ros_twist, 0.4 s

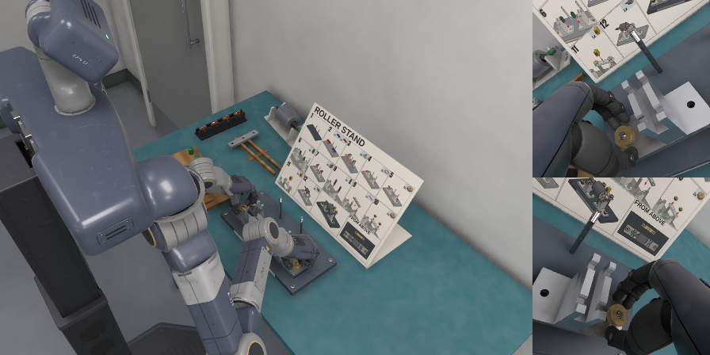R 401 -204 56, 0 -1 -100, 98 -19 0, 30, tips 14 24 124, 23 71 125, 4 69 125, -10 42 57, -22 41 52. L 399 48 52, 0 0 -100, -100 -6 0, 31, tips 16 -25 124, 24 -72 125, 6 -71 125, -10 -42 57, -22 -41 52. Base. Camera -109 -734 1130, 42 56 -71, 79 -61 0

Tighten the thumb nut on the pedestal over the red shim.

right_twist: {linear: {x: -0.002, y: -0.001, z: -0.001}, angular: {x: -0.01, y: 0.00, z: 1.34}}
right_gripper: {position: 0.034}
right_thumb: {thumb_x: 0.000, thumb_y: 0.000, thumb_z: 0.000}
right_index: {index_x: 0.003, index_y: 0.000, index_z: 0.000}
right_middle: {middle_x: 0.002, middle_y: 0.000, middle_z: 0.000}
right_ring: {ring_x: 0.000, ring_y: -0.003, ring_z: 0.011}
right_little: {little_x: 0.001, little_y: -0.002, little_z: 0.011}
left_twist: {linear: {x: 0.000, y: 0.002, z: -0.002}, angular: {x: 0.00, y: 0.00, z: 1.34}}
left_gripper: {position: 0.033}
left_thumb: {thumb_x: -0.003, thumb_y: -0.002, thumb_z: 0.000}
left_index: {index_x: -0.001, index_y: 0.003, index_z: 0.000}
left_middle: {middle_x: 0.000, middle_y: 0.000, middle_z: 0.000}
left_ring: {ring_x: 0.000, ring_y: 0.003, ring_z: 0.013}
left_little: {little_x: -0.001, little_y: 0.001, little_z: 0.007}
cmd_vel: {linear: {x: 0.000, y: 0.000}, angular: {z: 0.000}}
